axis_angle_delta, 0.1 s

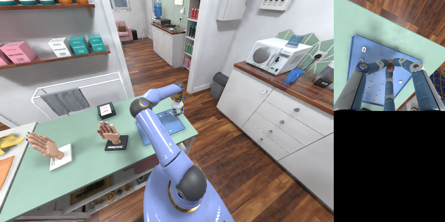R 521 -209 70, 0 0 -100, -99 13 0, 13, tips 0 -13 146, 14 8 146, -13 7 146. Base. Camera 13 116 731, 62 -30 -72, -43 -90 0

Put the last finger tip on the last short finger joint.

position: 0.0 0.6 0.3; gripper: 0.1; thumb: 0.0 0.8 -0.4; index: -1.1 -0.7 -0.6; middle: 1.1 -0.6 -0.6
